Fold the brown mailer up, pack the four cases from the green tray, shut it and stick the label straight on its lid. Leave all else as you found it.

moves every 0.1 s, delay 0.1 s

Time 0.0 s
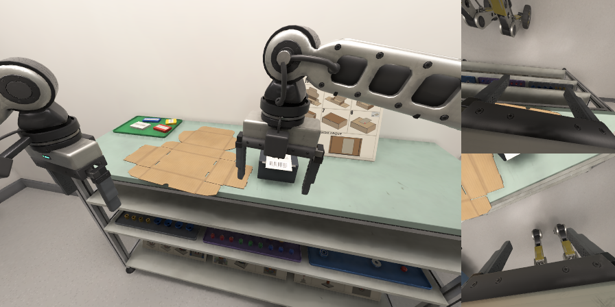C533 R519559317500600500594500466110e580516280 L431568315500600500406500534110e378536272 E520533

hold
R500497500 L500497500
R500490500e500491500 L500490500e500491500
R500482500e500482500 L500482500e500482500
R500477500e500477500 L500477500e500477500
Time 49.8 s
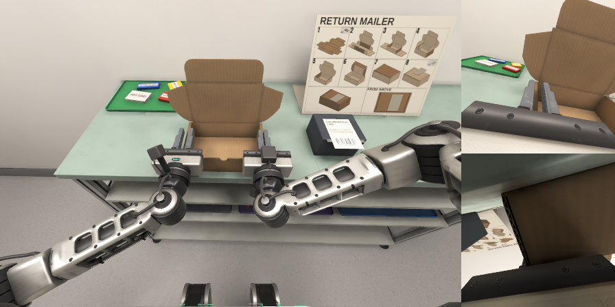C551 R522589342502500600400500502000e584556298 L470589343503500600600500497000e407589250 E500552

R500501500499500499500 L500502500499500501500
R499506501495500493500e504504496 L501507500495500507500
R499512501491499488500e505504496 L501512501491501512500
R500515500491499491500e503503497 L501514500492501509500
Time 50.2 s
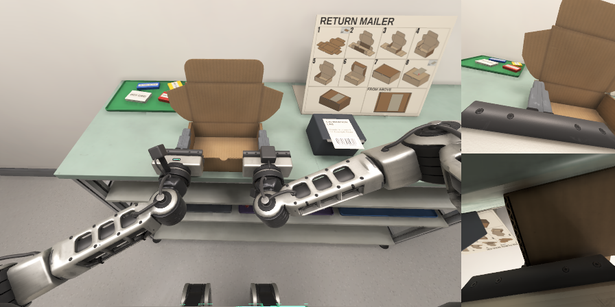C551 R521590343502503600400504502000e584556297 L470590343502503600600504498000e407589251 E500552

R500520499492500496500 L500518500493500504500
R501519499494500499500 L499518499
L499517499
hold
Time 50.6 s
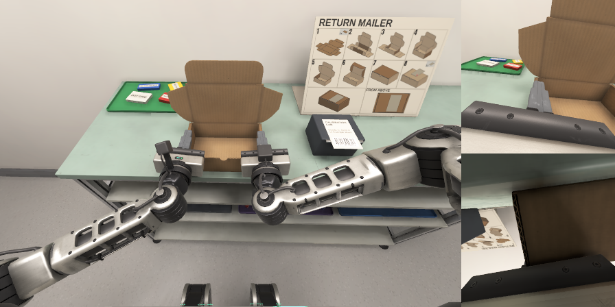C551 R521591344502507600401511502000e584557298 L470591344503508600599512496000e407589253 E500552

hold
R502504495500500506500 L498502495501500493500
R503490491505501512500 L496487492506499487540
R504477491500503513500e509501495 L485474493505499490540
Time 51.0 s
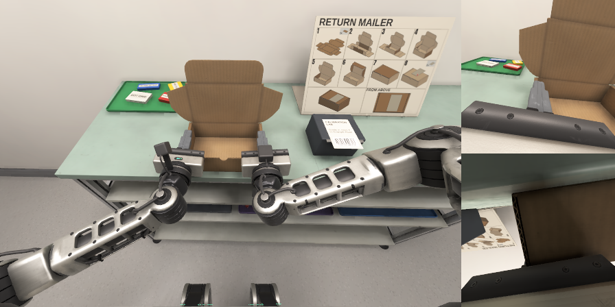C551 R521590343502504600400508502000e585558297 L470591343503505600600508497000e406589251 E500552

R506470497492505514500 L473468497501498494540
R513476501479509523500 L462480501491491487540
R520482501469513533532 L455492503483483476540
R523484499465515536500 L454500503478479470530
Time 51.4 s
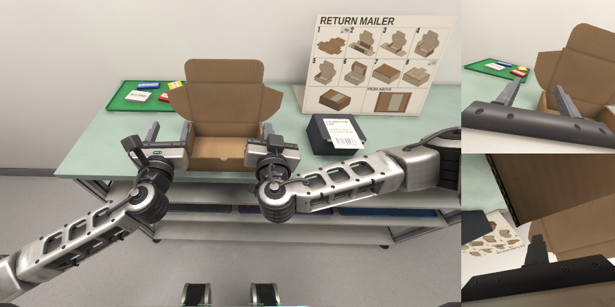C551 R525580341508518598402483511000e591556294 L459580341497506600600492503080e400585248 E500552

R522485499466514535500 L456504502476477467500
R521486500467514534500 L458506502475476466500
R521486499466514534500 L460506501475476466500
R519487503465515536500 L466508508475476465500
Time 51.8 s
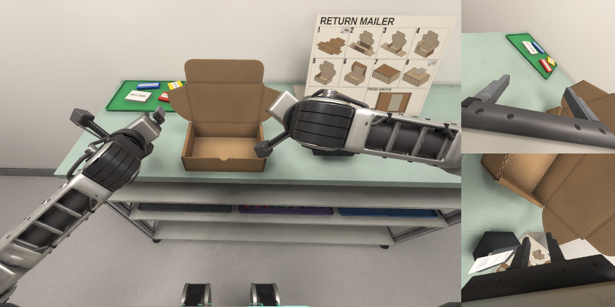C551 R534573340504567574427451547032e602551288 L440581342478545587579456543110e402585252 E500552

R517487511465515537500 L474512520474475464500
R511491519464515538500 L486514530473475463500
R503496524463515539500 L496514534473475463500
R496500526463515539500 L500512537482470466500e538484548
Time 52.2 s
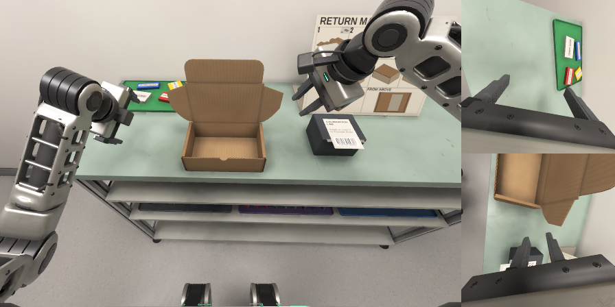C551 R541568345472590534469458585032e608547284 L428585350487583554528451582110e412585269 E500552

R494502528464515538500 L499510541493460473500
R495502521474512528500 L497510543500453478500
R498502509488506513500 L495510544502451480500
L494510544502451480500
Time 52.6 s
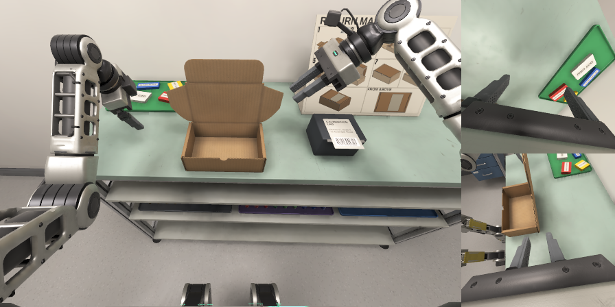C551 R540568356431572502501498600032e599552290 L428590367503592538460467585110e427578285 E500552

L493510544502451481500
L493510545502451481500
L493510545502451481500
L494507533502464486500
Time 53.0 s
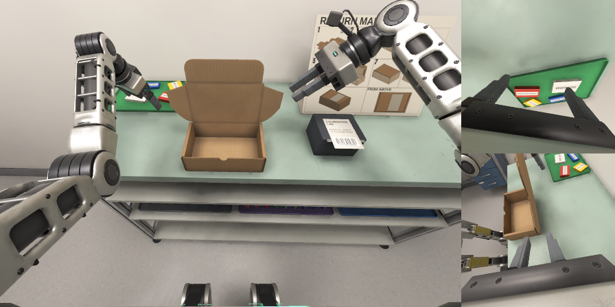C551 R539568356429570501502500600032e599552290 L426594386503591541407488534110e436568296 E500552

L496503515502483495500
hold
R500500500
hold
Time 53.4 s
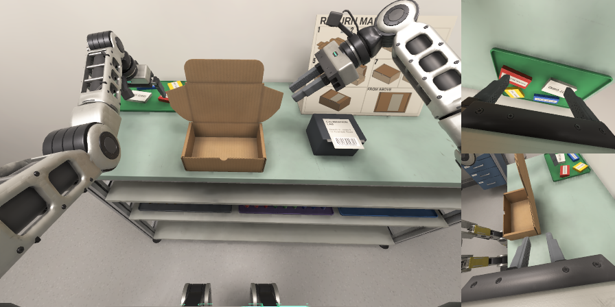C551 R540568356429571502502500600032e599552290 L425596394501590543400501502110e438560301 E500552

hold
L498500500
L497500500
L497501500
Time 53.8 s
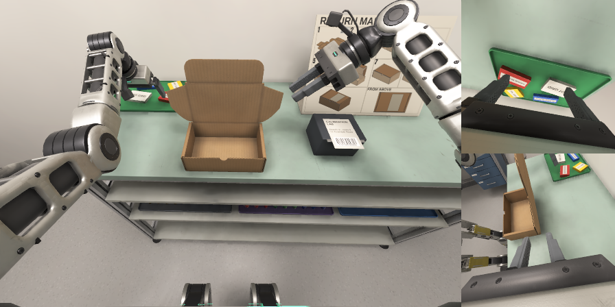C551 R540568356429571502502500600032e599552290 L425596394501590543400500502110e438560301 E500552

hold
hold
hold
L499509501
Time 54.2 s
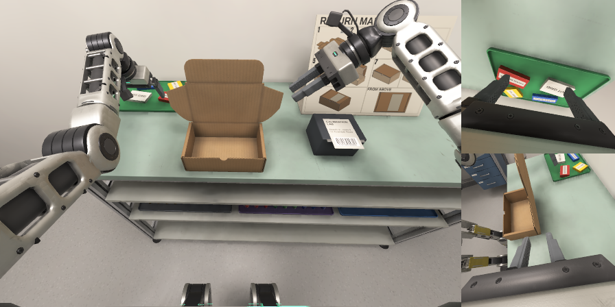C551 R539568356429571502502500600032e599552290 L424596394501590544400500502110e437560301 E500552

L499519501
L499523500
L500520500
L500515499
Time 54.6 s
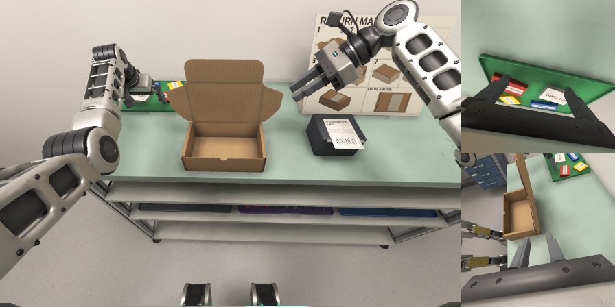C551 R539568356429571502502500600032e599552290 L424603395501590543400500502110e437561300 E500552

L500511497
L500506493
L500501487500501499500
L499500475
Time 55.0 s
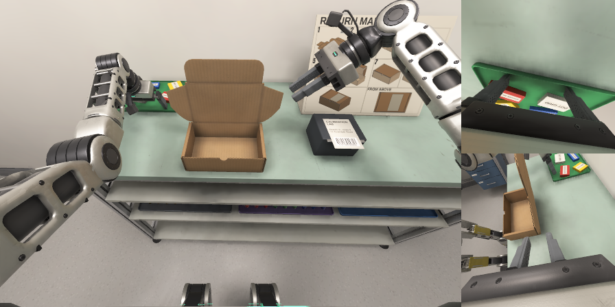C551 R539568356429571502502500600032e599552290 L424607392501590544400500502110e437564299 E500552

L499501465500500500500
L499501460
L500501459
L499501459
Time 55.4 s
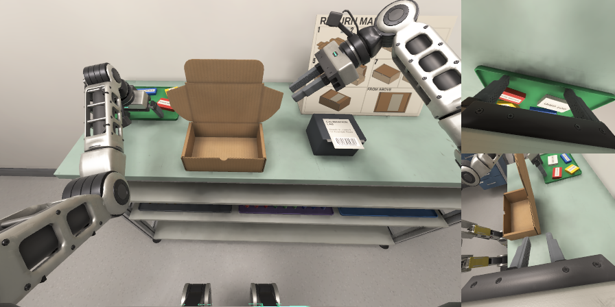C551 R540568356429571501502500600032e599552290 L423607378501590544400500502110e439578288 E500552

L499501459e507523472
L499501460
L499501460
L499502460
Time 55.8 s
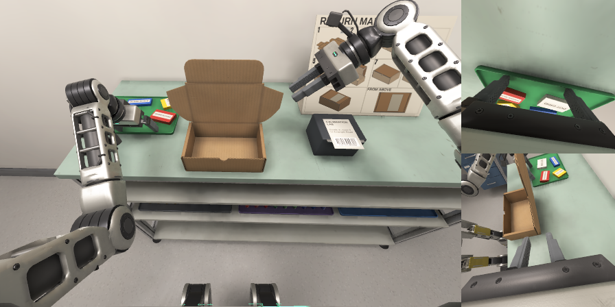C551 R539568356429571501502500600032e599552290 L423607360501590544400500502110e441589276 E500552

L499502460
L499501459
L499501461
L499501472
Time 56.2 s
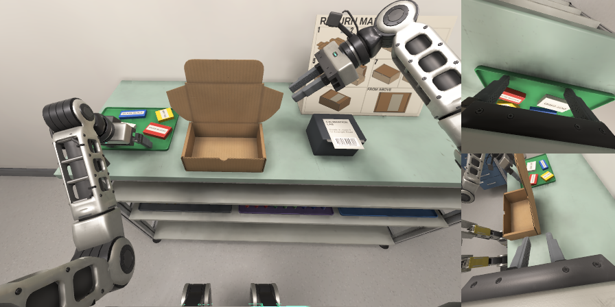C551 R539568356429571501502500600032e599552290 L423607343501590544400500502110e443596263 E500552

L500501484
L500498496
L500493503
L500482506
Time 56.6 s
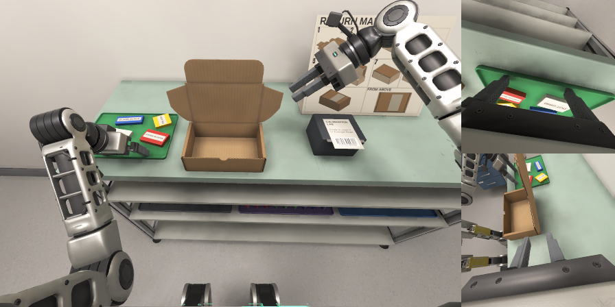C551 R539568356429571501502500600032e599552290 L422606337501590544400500502110e443598257 E500552

L500475505
L500481503
hold
L500499501
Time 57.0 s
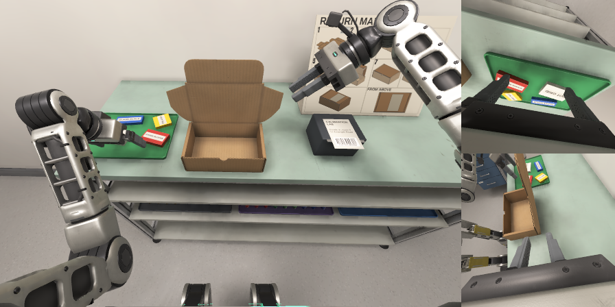C551 R539568356429571502502500600032e599552290 L423599339501590544400500502110e442595263 E500552

hold
L499500501500503501465
L494500506497519505500
L489499512493537509500e466488519
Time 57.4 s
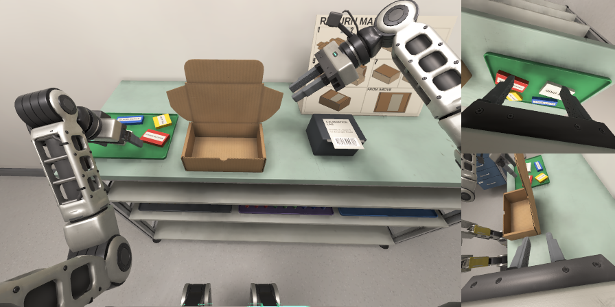C551 R539568356429571502502500600032e599552290 L422599339502590543400499507078e441595264 E500552

L486499514491545510500
L486498514491546510500
L486498514492546511500
L486498514492546511500e462471519
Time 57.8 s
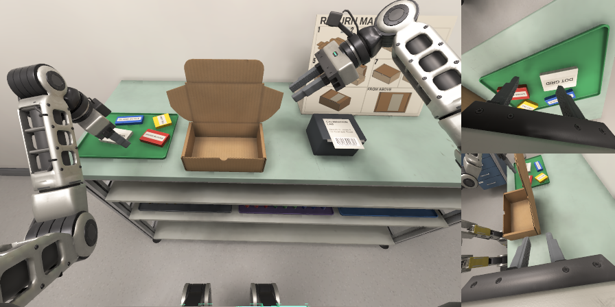C551 R540568356429571502502500600032e599552290 L416598346511596526427490568075e425588272 E500552

L487498514492546510500e457464517
L487498514492546510500e455456515
L486499513492546510500e466455516
L486499513493543510500e485464518
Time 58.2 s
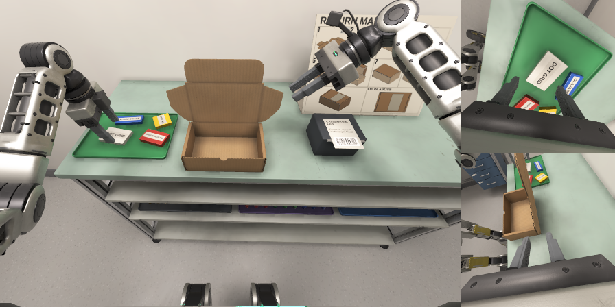C551 R540568356429571502502500600032e599552290 L410597351506600506489495599075e407572280 E500552

L491499509496527506500
hold
hold
hold
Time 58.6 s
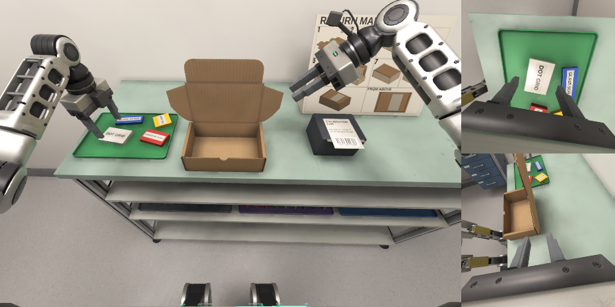C551 R540568356429571502502500600032e599552290 L407597354500600499522501598075e403562286 E500552

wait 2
L501500500
L502500500
L502500500
hold
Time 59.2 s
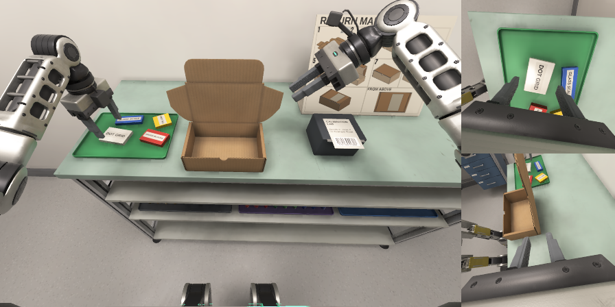C551 R540568356429571502502500600032e599552290 L408597354500600500521500598075e403562286 E500552

hold
L500509499
L499519499
L498521500
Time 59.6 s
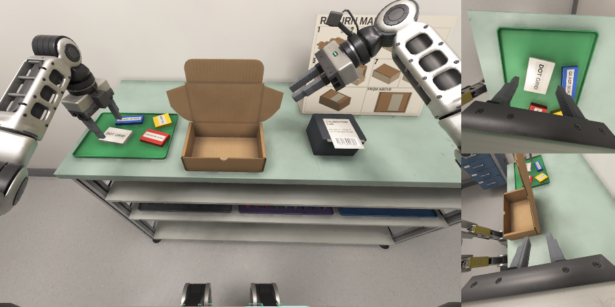C551 R539568356429571502502500600032e599552290 L408598354500600500521500598075e403563285 E500552

L499517500
L500513500
L500510500
L500506500
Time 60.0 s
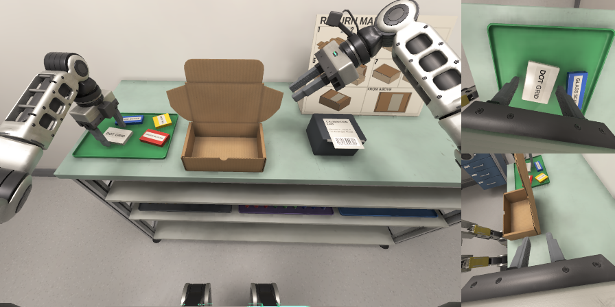C551 R539568356429571502502500600032e599552290 L407606354500600500521500598075e404565284 E500552

L500503500
L500501500
hold
L500500500500500500460
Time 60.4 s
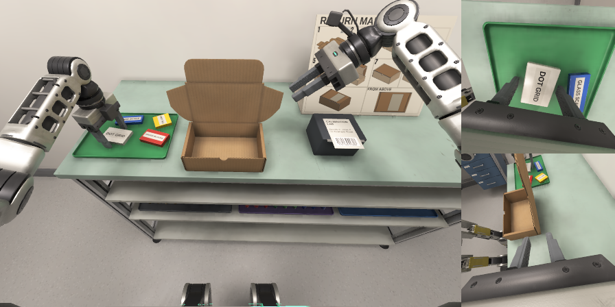C551 R539568356429571502502500600032e599552290 L407608354500600500521500598075e404566284 E500552

L500500500500500500460
L500501500500500500460
L500501500500500500490
L500501500500500500490
L500501500500500500490
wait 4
L500493500
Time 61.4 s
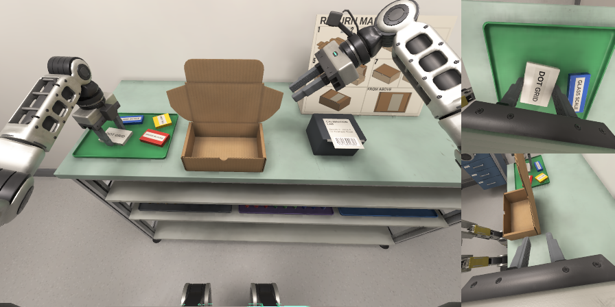C551 R539568356429571502502500600032e599552290 L407608354500600500521500598057e404566284 E500552

L502484499
L509467496
L520457491500499500500e493488503
L537463484500496500500e489487500
